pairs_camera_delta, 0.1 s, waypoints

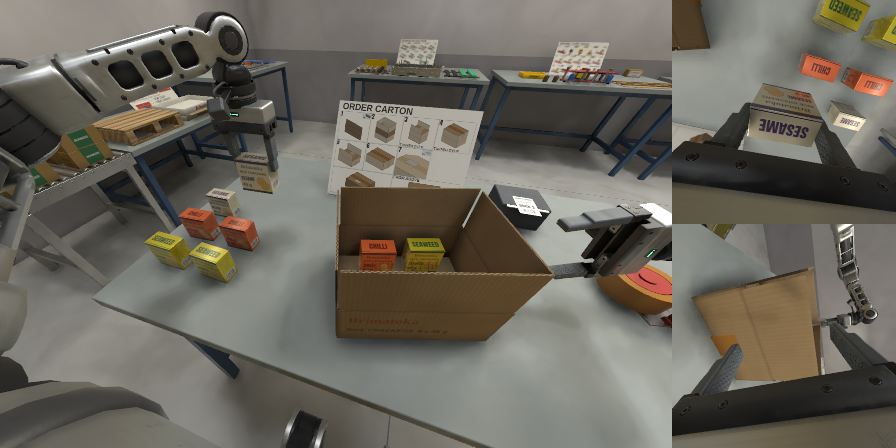R 351 44 360, -97 17 17, -24 -72 -65, 110. L -174 -134 488, 0 72 69, -97 -17 18, 74. Base. Head 18 42. Camera 451, 0 -74 -67

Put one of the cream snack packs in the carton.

R: position x=+0 y=+0 z=+0 | L: position x=+56 y=+25 z=-78 rotation rx=-1.4 ry=-1.9 rz=-2.1 grip=-10 | base forward=+0 left=+0 turn_left=+0.0 | head pan=-0.3 tilt=+0.0
